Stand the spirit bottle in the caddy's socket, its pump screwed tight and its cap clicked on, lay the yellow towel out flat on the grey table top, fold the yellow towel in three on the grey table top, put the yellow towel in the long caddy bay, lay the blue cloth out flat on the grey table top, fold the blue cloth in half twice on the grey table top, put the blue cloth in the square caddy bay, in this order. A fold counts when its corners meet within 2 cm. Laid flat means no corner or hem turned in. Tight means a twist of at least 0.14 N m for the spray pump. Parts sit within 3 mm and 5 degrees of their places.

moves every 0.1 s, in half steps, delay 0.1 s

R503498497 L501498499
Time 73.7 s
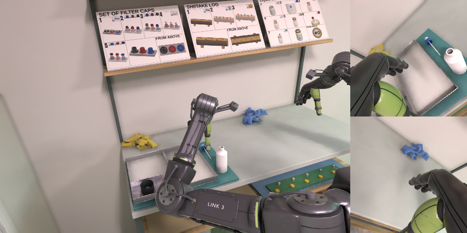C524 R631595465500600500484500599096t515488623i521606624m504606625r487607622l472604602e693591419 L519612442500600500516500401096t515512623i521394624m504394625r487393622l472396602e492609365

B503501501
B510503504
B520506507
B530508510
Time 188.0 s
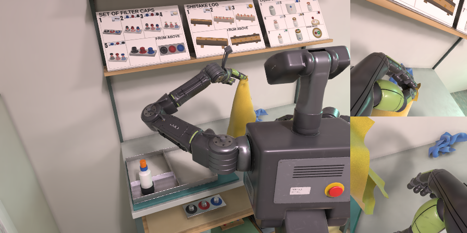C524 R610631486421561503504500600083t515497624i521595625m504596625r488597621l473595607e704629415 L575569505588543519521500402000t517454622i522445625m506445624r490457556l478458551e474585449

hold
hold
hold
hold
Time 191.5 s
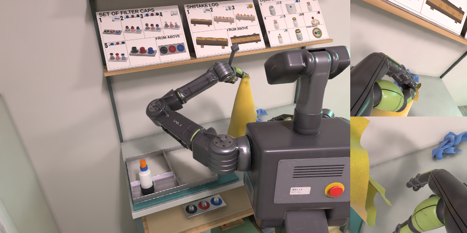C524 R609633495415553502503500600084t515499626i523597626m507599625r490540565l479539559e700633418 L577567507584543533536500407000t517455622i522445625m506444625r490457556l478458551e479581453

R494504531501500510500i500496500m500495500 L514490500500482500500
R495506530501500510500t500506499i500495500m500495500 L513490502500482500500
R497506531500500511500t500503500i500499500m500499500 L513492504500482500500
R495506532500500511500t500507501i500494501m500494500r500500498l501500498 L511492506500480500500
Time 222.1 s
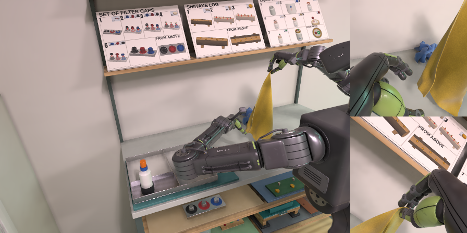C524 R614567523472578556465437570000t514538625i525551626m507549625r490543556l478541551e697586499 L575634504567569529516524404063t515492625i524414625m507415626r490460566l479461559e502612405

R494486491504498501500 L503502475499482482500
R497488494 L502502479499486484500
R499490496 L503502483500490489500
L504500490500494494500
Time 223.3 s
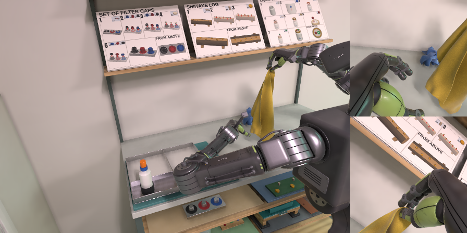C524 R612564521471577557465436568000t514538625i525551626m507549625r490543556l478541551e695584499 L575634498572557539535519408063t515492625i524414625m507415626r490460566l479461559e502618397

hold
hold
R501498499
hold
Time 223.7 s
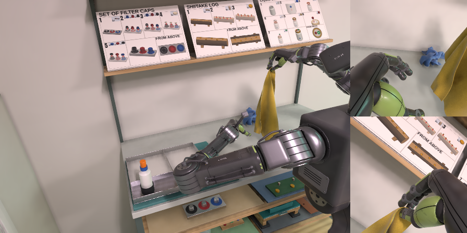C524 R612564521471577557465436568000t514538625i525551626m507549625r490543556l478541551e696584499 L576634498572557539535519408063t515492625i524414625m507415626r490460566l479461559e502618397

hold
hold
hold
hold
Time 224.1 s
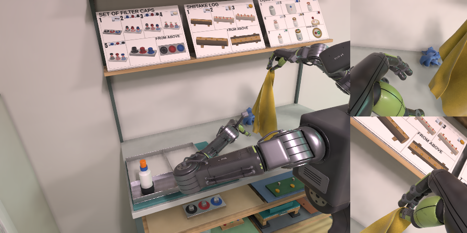C524 R612564521471577557464436568000t514538625i525551626m507549625r490543556l478541551e696584499 L575634498572557539535519408063t515492625i524414625m507415626r490460566l479461559e502618397

hold
hold
hold
hold
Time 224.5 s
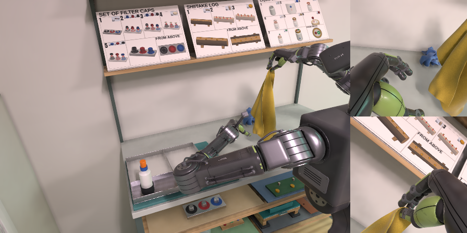C524 R612564521471577557465436568000t514538625i525551626m507549625r490543556l478541551e696584499 L575634498572557539535519408063t515492625i524414625m507415626r490460566l479461559e502618397

hold
hold
hold
hold
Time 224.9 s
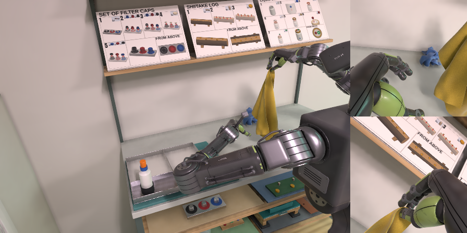C524 R612564521471577557464436568000t514538625i525551626m507549625r490543556l478541551e696584499 L575634498572557539535519408063t515492625i524414625m507415626r490460566l479461559e502618397

hold
hold
hold
hold
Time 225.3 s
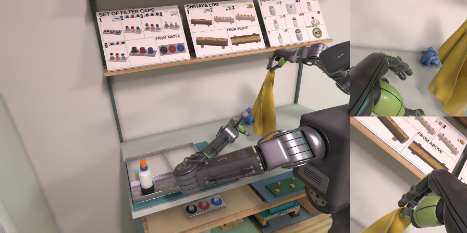C524 R612564521471577557464436568000t514538625i525551626m507549625r490543556l478541551e696584499 L575634498572557539535519408063t515492625i524414625m507415626r490460566l479461559e502618397

hold
hold
hold
hold
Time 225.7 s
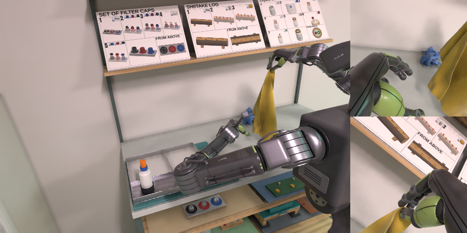C524 R612564521471577557464436568000t514538625i525551626m507549625r490543556l478541551e696584499 L575634498572557539535519408063t515492625i524414625m507415626r490460566l479461559e502618397

hold
hold
hold
hold
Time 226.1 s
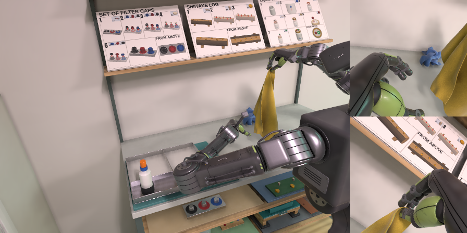C524 R612564521471577557465436568000t514538625i525551626m507549625r490543556l478541551e696584499 L575634498572557539535519408063t515492625i524414625m507415626r490460566l479461559e502618397

hold
hold
hold
hold
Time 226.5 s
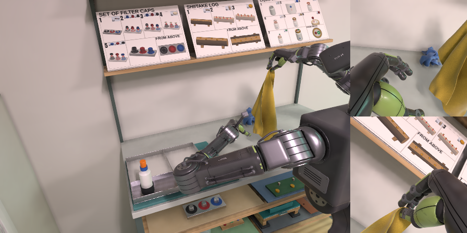C524 R612564521471577557465436568000t514538625i525551626m507549625r490543556l478541551e696584499 L575634498572557539535519408063t515492625i524414625m507415626r490460566l479461559e502618397

hold
hold
hold
hold
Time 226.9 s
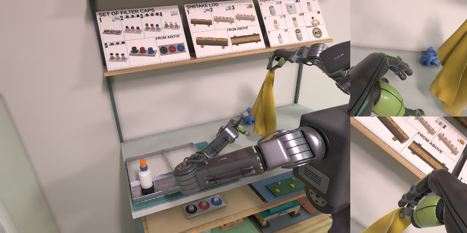C524 R612564521471577557465436568000t514538625i525551626m507549625r490543556l478541551e696584499 L575634498572557539535519408063t515492625i524414625m507415626r490460566l479461559e502618397

hold
hold
hold
hold
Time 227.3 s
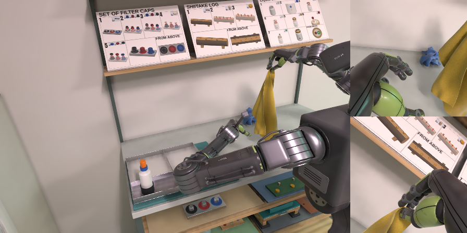C524 R612564521471577557465436568000t514538625i525551626m507549625r490543556l478541551e696584499 L575634498572557539535519408063t515492625i524414625m507415626r490460566l479461559e502618397

hold
hold
hold
hold
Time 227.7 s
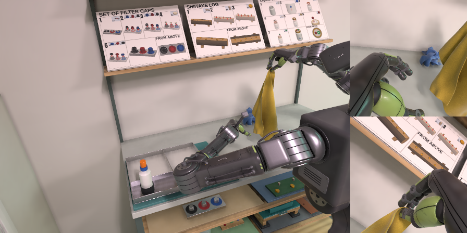C524 R612564521471577557465436568000t514538625i525551626m507549625r490543556l478541551e696584499 L575634498572557539535519408063t515492625i524414625m507415626r490460566l479461559e502618397

hold
hold
hold
hold
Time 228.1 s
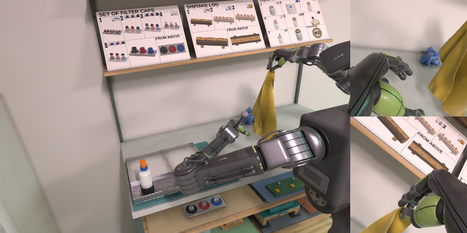C524 R612564521471577557465436568000t514538625i525551626m507549625r490543556l478541551e696584499 L575634498572557539535519408063t515492625i524414625m507415626r490460566l479461559e502618397

hold
hold
hold
hold
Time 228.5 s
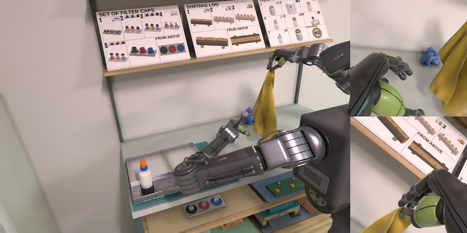C524 R612564521471577557464436568000t514538625i525551626m507549625r490543556l478541551e696584499 L575634498572557539535519408063t515492625i524414625m507415626r490460566l479461559e502618397

hold
hold
hold
hold
hold
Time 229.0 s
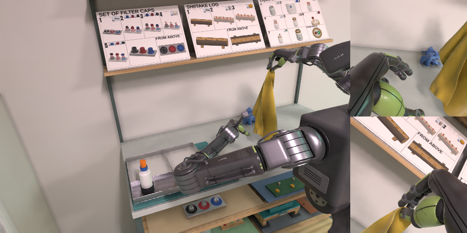C524 R612564521471577557464436568000t514538625i525551626m507549625r490543556l478541551e696584499 L575634498572557539535519408063t515492625i524414625m507415626r490460566l479461559e502618397

hold
hold
hold
hold
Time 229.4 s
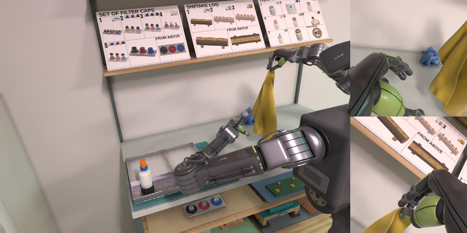C524 R612564521471577557464436568000t514538625i525551626m507549625r490543556l478541551e696584499 L575634498572557539535519408063t515492625i524414625m507415626r490460566l479461559e502618397

hold
hold
hold
hold
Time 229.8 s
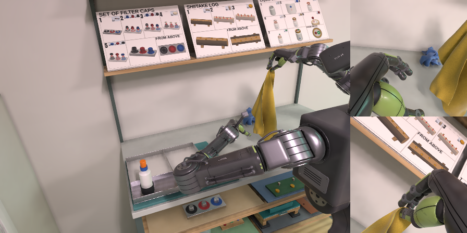C524 R612564521471577557464436568000t514538625i525551626m507549625r490543556l478541551e696584499 L575634498572557539535519408063t515492625i524414625m507415626r490460566l479461559e502618397

hold
L504500493500494497500
L507500487502488493500i500501500
L513502482502482487500
L516502482500478486500e513538493
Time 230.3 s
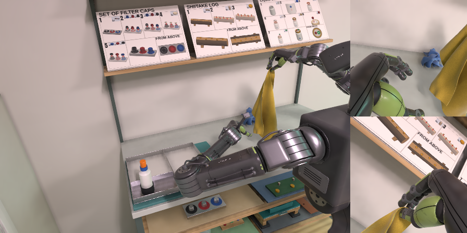C524 R612564521471577557464436568000t514538625i525551626m507549625r490543556l478541551e696584499 L576634497571555544541518411063t515492625i524415625m507415626r490460566l479461559e503620396

L520504483502474484500
L526504486503472483500i500501500m500501500
L527506491503470480500t500499500
L530506493503470480500
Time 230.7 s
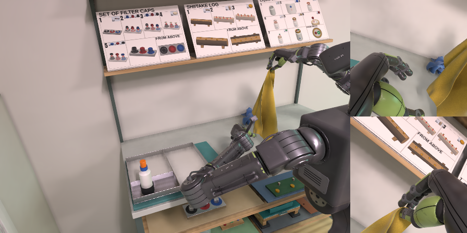C524 R612564521471577557464436568000t514538625i525551626m507549625r490543556l478541551e696584499 L580635494568545558560513421062t515492625i524415625m507415626r490460566l479461559e508631395

L533506496502470482500
L534506498502472482500t501500500e570578524
L534510501503474483500t500499500
L534510503503476486500t500501500
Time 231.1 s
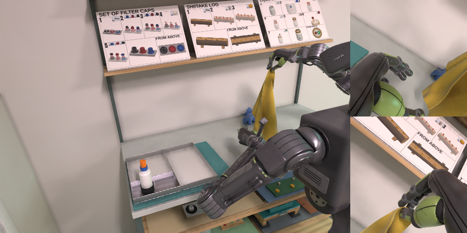C524 R612564521471577557465436568000t514538625i525551626m507549625r490543556l478541551e695584499 L586636494559535573577504436061t515491625i524416625m507415626r490460566l479461559e521649399

L532510513500486492500t500496499i500503500m500503499r500500499
L531510523t500498500i500501500m500502500r500500499e538522530
L525510526t500494500i500503500m500503500
L519508520t500501500i500499500m500499500r500500501
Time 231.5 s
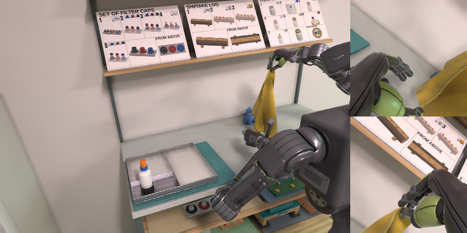C524 R612564521471577557465436568000t514538625i525551626m507549625r490543556l478541551e695584499 L593639498554531578582500443057t515489624i524417625m506417625r490460565l479461559e534659404

L510502510t500501500i500499500m500499500
Li500499500
hold
hold
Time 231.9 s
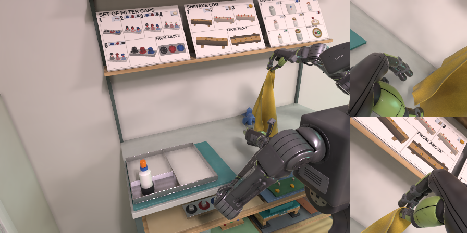C524 R612564521471577557465436568000t514538625i525551626m507549625r490543556l478541551e695584499 L594640501554531578582500443057t515489624i524417625m506417625r490460566l479461559e537660406

L501498499
hold
L507500504t500499500i500501500m500501500
L515504513
L521506519t500497500i500502500r500500499e519506520
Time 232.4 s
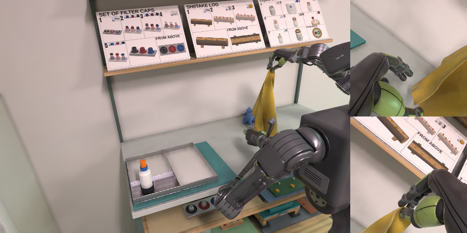C524 R612564521471577557465436568000t514538625i525551626m507549625r490543556l478541551e695584499 L595640502554531578582500443057t515489624i524417625m506417625r490460566l479461559e537660407

L519508523t501490499i500505500m500505499r500500498l500499499
L515506527t500495500i500505500m500505500r500500499l500500501
L512506527501500499500i500504500m500505500r500500501l500500501
L508506520t500495500i500503500r500500501l501500500
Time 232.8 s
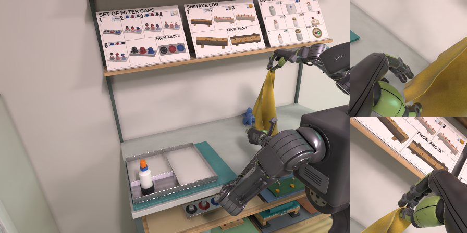C524 R612564521471577557465436568000t514538625i525551626m507549625r490543556l478541551e695584499 L599642508554531578582500443045t515482624i524422625m506422625r490460565l479461559e542661411

L503502509t501486498i499507500m500506499r500499498l500500498
Lt500497500i500502500m500502500r500500499l500500499
Lt499506500i500498500m500499500r500500501l500500501
Lt499509501m500497501
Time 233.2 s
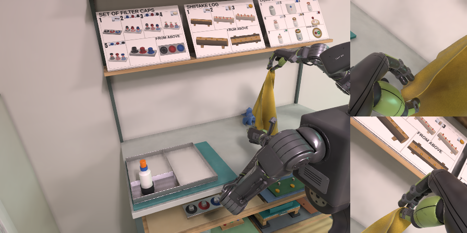C524 R612564521471577557465436568000t514538625i525551626m507549625r490543556l478541551e695584499 L600643510555531578582500443034t516475624i523427625m506426625r490460565l479461558e543662413

hold
hold
L499498499
hold
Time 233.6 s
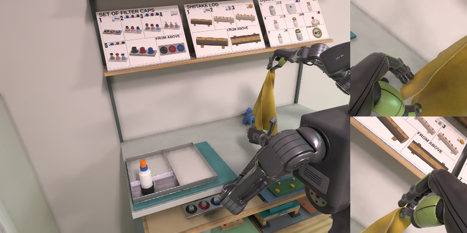C524 R612564521471577557465436568000t514538625i525551626m507549625r490543556l478541551e695584499 L600643510555531578582500443044t515482624i523424625m506424625r490460566l479461560e543662413

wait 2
Lt500494500i500505500m500505500
hold
Li500505500m500506500
Lt500496500i500505500m500506500
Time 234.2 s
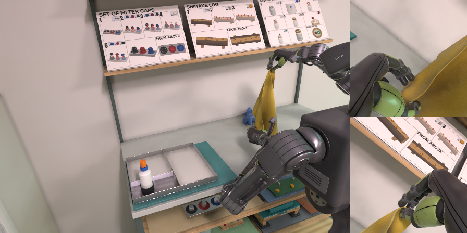C524 R612564521471577557465436568000t514538625i525551626m507549625r490543556l478541551e695584499 L600643510555531578582500443035t515477624i523428625m506428626r490460566l479461560e543662413

Lt500496500m500505500
Lt500496500i500505500m500506500
Lt500496500i500505500m500506500
Lt500496500i500505500m500506500
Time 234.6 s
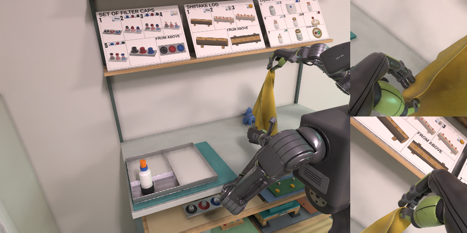C524 R612564521471577557465436568000t514538625i525551626m507549625r490543556l478541551e695584499 L600643510555531578582500443024t515473624i523433625m506435626r490460566l479461560e543662413

Lt500495500i500505500m500506500
Lt500496500i500505500m500506500
Lt500495500i500505500m500506500
Lt500495500i500505500m500506500
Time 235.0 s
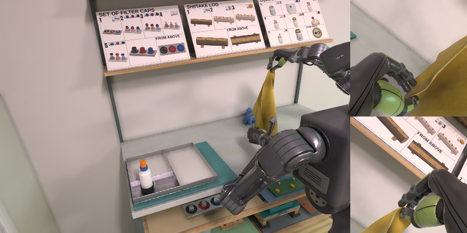C524 R612564521471577557465436568000t514538625i525551626m507549625r490543556l478541551e695584499 L600643510555531578582500443012t515468624i523440625m506443626r490460566l479461560e543662413

Lt500495500i500505500m500506500
Lt500495500i500505500m500506500
Lt500495500i500506500m500506499
Lt500495500i500506500
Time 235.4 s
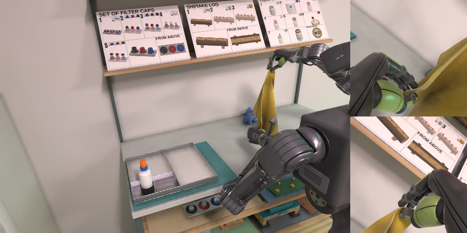C524 R612564521471577557465436568000t514538625i525551626m507549625r490543556l478541551e695584499 L600643510555531578582500443000t515463625i524446626m507449626r490460566l479461560e543662413

Lt500493500i500506499
Lt500492499i500505499
Lt501485495i498507498m499509496r500500499l500500499
Lt502472487i495513494m498515491r500500497l500500497
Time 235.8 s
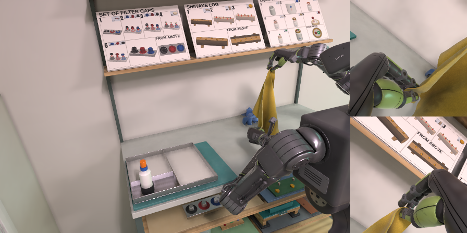C524 R612564521471577557465436568000t514538625i525551626m507549625r490543556l478541551e695584499 L600643510555531578582500443000t516462626i525449626m507449627r490460566l479461560e543662413

Lt504461479i493519491m496521487l501500497
Lr500500497
Lr500500497l501499497
hold
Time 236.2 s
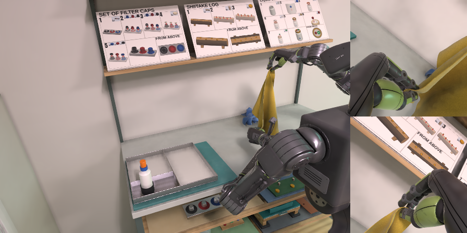C524 R612564521471577557465436568000t514538625i525551626m507549625r490543556l478541551e695584499 L600643510555531578582500443000t516460625i524452625m506452626r490460563l479461557e543662413

Lr500500497l500500498
Lr500500497l500500498
Ll500500498
Lr500499497l500499498
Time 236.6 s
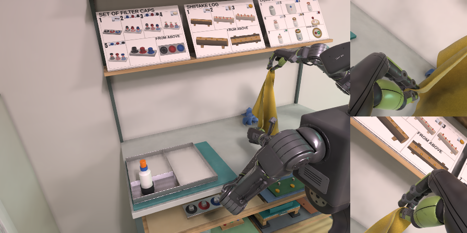C524 R612564521471577557465436568000t514538625i525551626m507549625r490543556l478541551e695584499 L600643510555531578582500443000t516460625i524452625m507452626r490460559l479460553e543662413

hold
Ll500499499
Lr499499499l500499499
hold
Lr500499499
Lr500498499
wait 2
R503500500 L490494498497500506500e483488508
R507502504497502500500 L480490497494502514500
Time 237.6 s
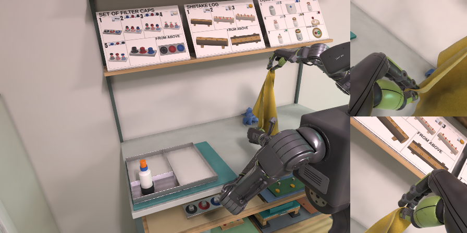C524 R612564521471577557465436568000t514538625i525551626m507549625r490543556l478541551e695584499 L600643510555531578582500443000t516460625i524452625m507452626r490457556l478458551e543662413

R511504509496504499500 L470484498493506521500
R515508510496504499500 L463480499491508525500
R517512512494504497500 L456474501490508530500
R518514516494504497500 L452470505488508534500
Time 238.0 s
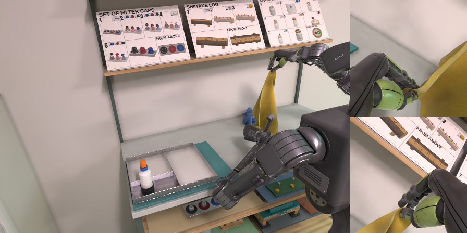C524 R614565523472578556466438571000t514538625i525551626m507549625r490543556l478541551e697585499 L594641510552542574579508440000t516460625i524452625m507452626r490457556l478458551e535656416

R519518520494504497500 L452468508490508535500
R521522524493506498500 L452466511490508535500e450440526
R522526526492506497500 L452462513488508534500m497517489
R521528527493504496500 L450458515487508535500
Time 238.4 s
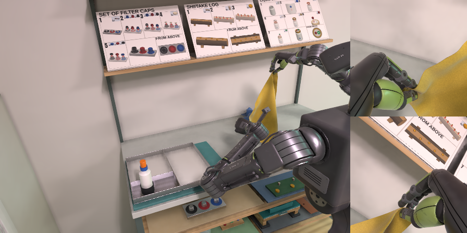C524 R619570528476582552467442575000t514538625i525551626m507549625r490543556l478541551e701587498 L583635511543560567572522434000t516460625i525452625m507453625r490457556l478458551e524645421

R521532533494504497500 L450452518488508534500
R519538537494506497500 L452446522488508534500
R516542540494506497500 L451446527488508534500
R515544541493504498500 L454446530488508534500
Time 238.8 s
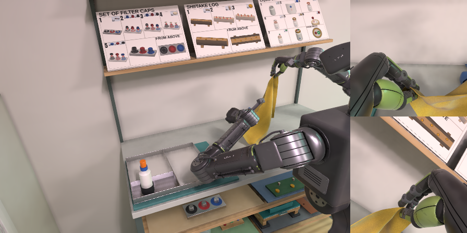C524 R623577535480585549468447579000t514538625i525551626m507549625r490543556l478541551e705592497 L571626515529576559560533427000t516459625i525451625m506453625r490457556l478458551e517631426

R512546541493504498500 L458448532488508534500e488434528
R509546541494506497500e501528499 L461448532490508535500
R506546538494506497500 L464446535490508535500
R502546537494504497500 L468448536488508534500
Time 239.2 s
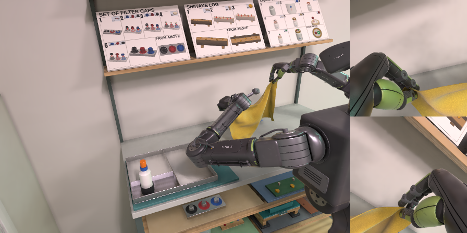C524 R626588545483588545470452582000t514538625i525551626m507549625r490543556l478541551e707597497 L561615522512586550546540421000t516459625i525451625m506453625r490457556l478458551e515617432

R504544535494504497500 L470448535488508531500
R501540533494504497500 L473454532491508528500
R500532525496504499500 L480464525494506523500
R498524518 L487472518497504517500
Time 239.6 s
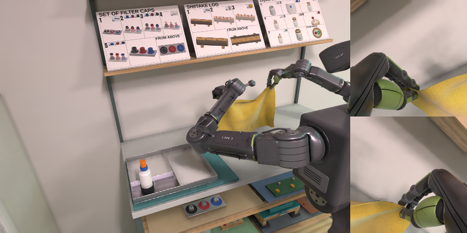C524 R626598553487590541472457586000t514538625i525551626m507549625r490543556l478541551e706601497 L554605530494591542532542415000t516459625i525451625m506453625r490457556l478458551e516606439

R500512508 L494482508498502510500
R500502500500500500500 L499492501
hold
hold
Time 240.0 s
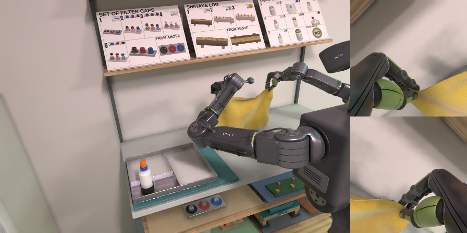C524 R626602556487591541473458586000t514538625i525551626m507549625r490543556l478541551e706602497 L551602533488591540526542413000t516459625i525451625m506453625r490457556l478458551e518603441

hold
hold
hold
R499496499
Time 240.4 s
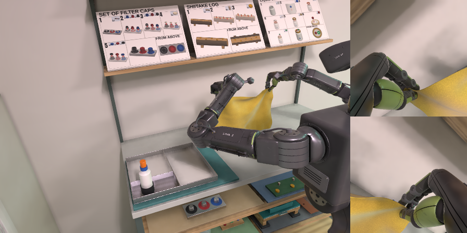C524 R626602555487591540473458586000t514538625i525551626m507549625r490543556l478541551e706602497 L551602533488591540527542413000t516459625i525451625m506453625r490457556l478458551e518603441

hold
hold
hold
hold
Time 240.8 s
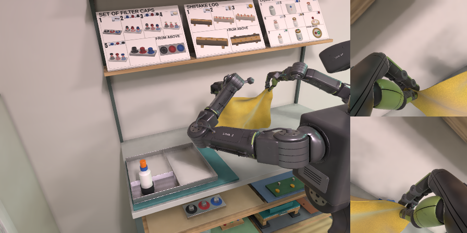C524 R625601556487591540473458586000t514538625i525551626m507549625r490543556l478541551e705602497 L551602533488591540527542413000t516459625i525451625m506453625r490457556l478458551e518603441

hold
hold
hold
hold
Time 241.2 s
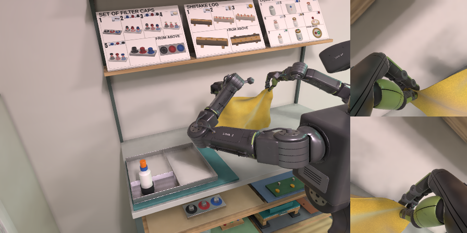C524 R625601556487591541473458586000t514538625i525551626m507549625r490543556l478541551e705602497 L551602533488591540527542413000t516459625i525451625m506453625r490457556l478458551e518603441

hold
hold
hold
hold
